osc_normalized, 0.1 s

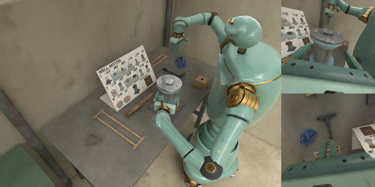R 414 -348 212, 0 -1 -100, 47 88 -1, 9. L 407 119 199, -3 -99 -14, -100 3 0, 108. Base. Camera 374 871 952, 18 -69 -70, -97 -24 -1

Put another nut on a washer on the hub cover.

[0.005, 0.131, 0.041, -0.002, 0.001, 0.095, 0.87, 0.000, 0.000, 0.000, 0.000, 0.000, 0.000, -0.97, 0.000, 0.000, 0.000]
